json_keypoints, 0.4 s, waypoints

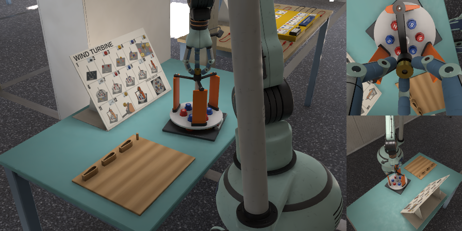R 270 -253 224, 0 0 -100, -52 86 0, 26, tips 0 -21 146, 18 10 147, -19 11 147. Base. Camera -242 794 713, 44 -75 -50, -86 -50 0
{"arm": {"points": [270.1, -252.6, 344.4, 282.2, -273.0, 224.5, 258.2, -233.3, 224.3], "thumb": [0.0, -21.1, 146.3], "index": [18.2, 10.3, 146.9], "middle": [-18.8, 10.6, 146.6]}, "base": [0.0, 0.0, 0.000]}

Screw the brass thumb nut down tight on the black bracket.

{"arm": {"points": [270.1, -252.6, 344.4, 276.9, -264.3, 224.5, 263.5, -242.1, 224.4], "thumb": [0.0, -12.5, 143.7], "index": [5.8, 3.4, 141.8], "middle": [-7.7, 4.5, 142.3]}, "base": [-0.1, 0.0, 0.000]}
